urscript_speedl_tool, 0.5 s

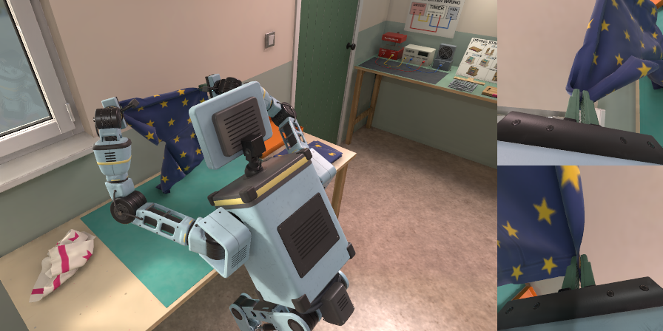R -227 626 1495, -71 26 66, -19 -96 18, 5. L -504 582 1186, -19 32 93, 23 93 -27, 5. Base. Camera 1091, -1 58 81, 100 2 0

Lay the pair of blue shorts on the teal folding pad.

speedl(in_tool([-0.001, -0.075, -0.035, 0.12, -0.01, 0.00]), a=5) # right
rq_move(239) # right
speedl(in_tool([0.021, 0.083, -0.029, -0.22, 0.09, 0.48]), a=5) # left
rq_move(255) # left
set_base([0.000, 0.000, 0.000])
